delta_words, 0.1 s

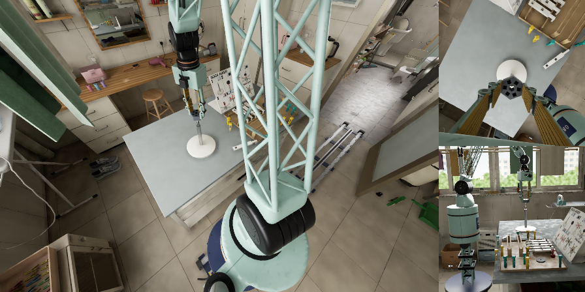R -122 505 621, 1 100 1, 89 0 -47, 56. Base. Camera 1643, 0 79 61, 100 0 0

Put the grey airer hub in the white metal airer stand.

R down 13 tipnear 1 tipleft 1 close 10 B500500500
